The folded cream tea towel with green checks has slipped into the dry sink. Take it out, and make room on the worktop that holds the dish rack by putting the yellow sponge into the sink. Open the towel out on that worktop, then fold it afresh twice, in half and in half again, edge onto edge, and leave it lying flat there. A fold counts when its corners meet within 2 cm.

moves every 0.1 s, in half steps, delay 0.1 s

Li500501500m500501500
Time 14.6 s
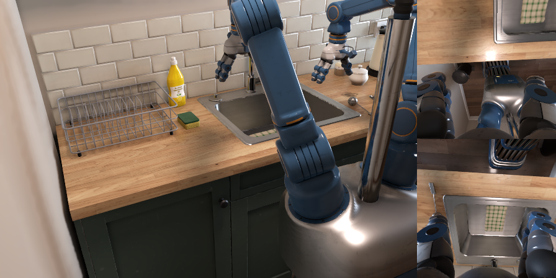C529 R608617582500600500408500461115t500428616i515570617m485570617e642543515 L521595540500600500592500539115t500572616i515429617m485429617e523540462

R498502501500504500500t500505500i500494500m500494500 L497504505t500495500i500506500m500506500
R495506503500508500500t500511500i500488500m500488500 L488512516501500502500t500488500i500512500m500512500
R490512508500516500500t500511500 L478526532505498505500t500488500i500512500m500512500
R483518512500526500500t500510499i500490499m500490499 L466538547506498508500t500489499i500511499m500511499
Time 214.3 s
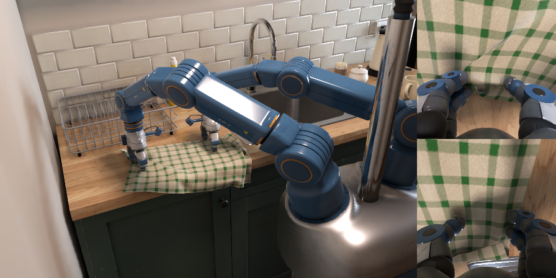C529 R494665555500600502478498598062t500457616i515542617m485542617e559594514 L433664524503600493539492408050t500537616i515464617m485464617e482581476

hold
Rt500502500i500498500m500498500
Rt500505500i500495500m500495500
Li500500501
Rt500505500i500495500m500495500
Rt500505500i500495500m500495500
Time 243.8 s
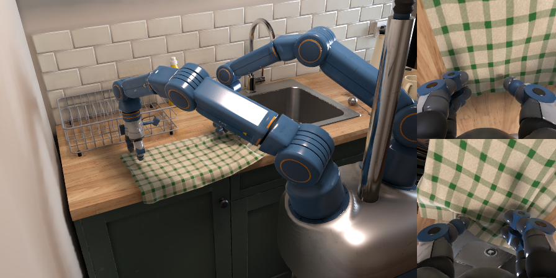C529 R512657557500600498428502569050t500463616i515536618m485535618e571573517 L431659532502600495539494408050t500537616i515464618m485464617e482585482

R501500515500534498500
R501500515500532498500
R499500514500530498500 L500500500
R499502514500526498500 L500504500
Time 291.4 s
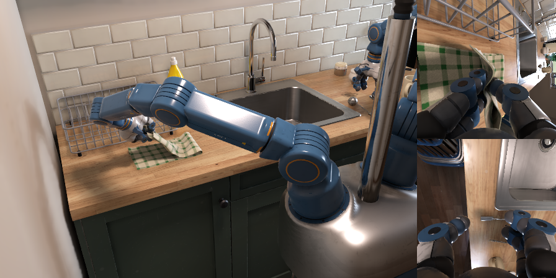C529 R645637590497600508462491592050t500463616i515536617m485536617e666551517 L439649541546566560565429527000t500510617i516494619m483495618e473590465

L470532489
L474530489
L480528491500498502500
L483526494499498504500
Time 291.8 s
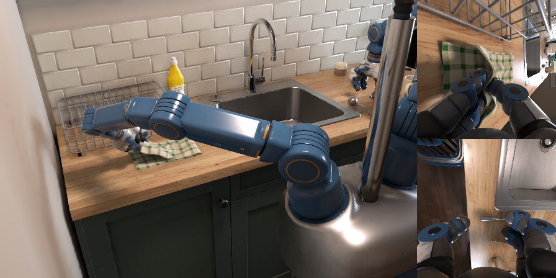C529 R645637590497600508462491592050t500463616i515536617m485536617e666551517 L433656538546566560566430528000t500510617i516494619m483495618e471599467

L487524495499500504500
L491522496
L493518496500500502500
L497514497
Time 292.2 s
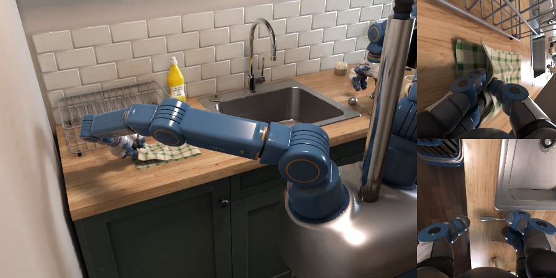C529 R645637590497600508462491592050t500463616i515536617m485536617e666551517 L430661537544567559567431528000t500510617i516494619m483495618e471604468

L496508499500500502500
L498504500
hold
hold
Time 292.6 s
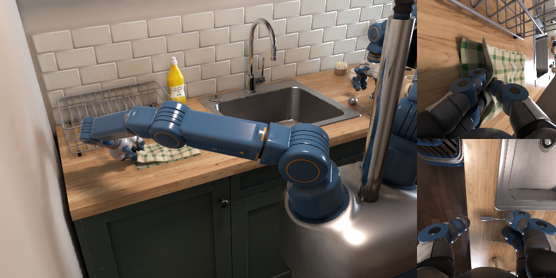C529 R645637590497600508462491592050t500463616i515536617m485536617e666551517 L430662537544568559567432528000t500510617i516494619m483495618e471605468

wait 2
Lt500493496i499506497m502505498
L500498500t500501498i499498499m502496500
L499494498500500502500t500510500i499490499m502488500
L499494498t500514501i499486499m502485500
L499494498t500512500i499485499m502484500
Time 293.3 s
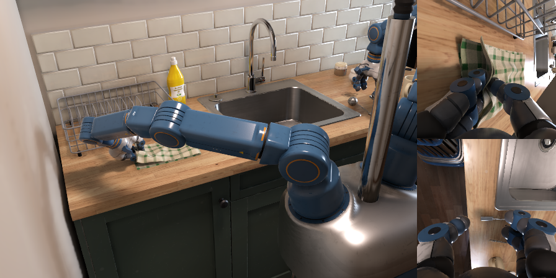C529 R645637590497600508462491592050t500463616i515536617m485536617e666551517 L430661537543568559568432528000t500514616i516492619m484492618e471604468

L498494500t500506499
L498492500500500502500t500502499i500493500m500494500
L499494498
L495494497499500504500
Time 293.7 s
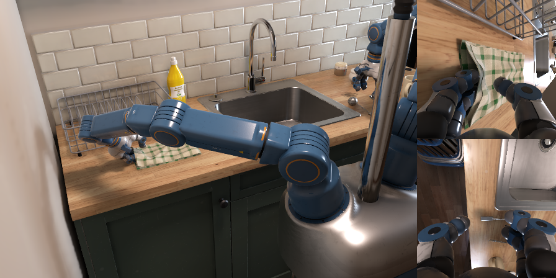C529 R645637590497600508462491592050t500463616i515536617m485536617e666551517 L429660537543569559568433528020t500522616i515480618m485479618e471603468

L489496495497500505500
L482496491496500509500
L476498490494500515500
L470494487493500519500
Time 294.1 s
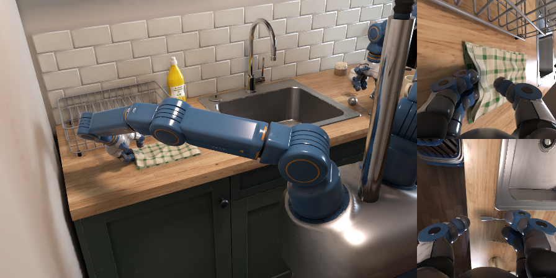C529 R645637590497600508462491592050t500463616i515536617m485536617e666551517 L427660536540572557571436530021t500522616i515479618m485479618e471603468

L473492485493500521500
L475488486489498526500
L479476485487498528500
L492454484485500527500
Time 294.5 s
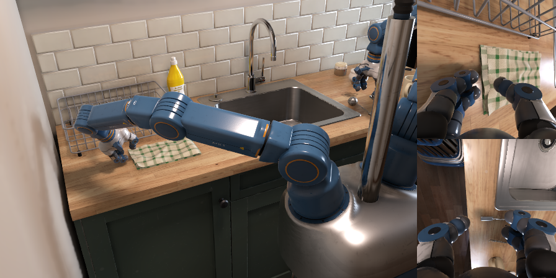C529 R645637590497600508462491592050t500463616i515536617m485536617e666551517 L420657533524582552582454534021t500522616i515479618m485479618e473593467

L503438486483502527500
L507444489485502521500
L506460491490502514500
L503480495494502507500
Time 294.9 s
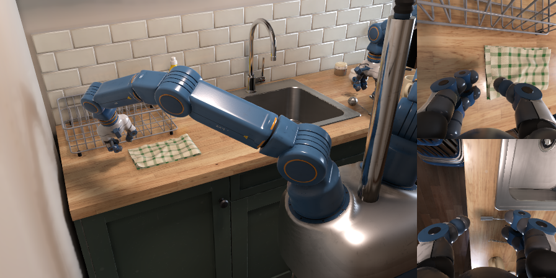C529 R646637590497600508462491592050t500463616i515536617m485536617e666551517 L420646530509590542589473537021t500522616i515479618m485479618e479578466

hold
L500498500500500500500
hold
L502498499t500502500i500498500m500498500
L508496494498500501500t500508500i500492500m500492500
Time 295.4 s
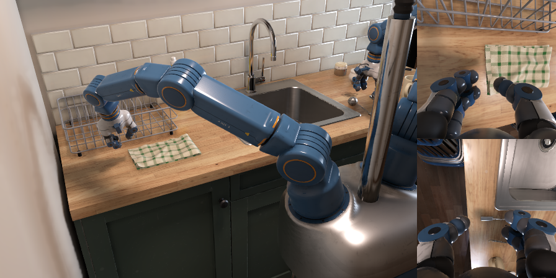C529 R645637590497600508462491592050t500463616i515536617m485536617e666551517 L421644529508591541590476537021t500522616i515479618m485479618e480577466

L514490487495500503500t500513500i500487500m500487500
L524482477490500506500t500517500i500484500m500484500
L531474466486502507500t500515500i500485500m500485500
L536470461484502506500
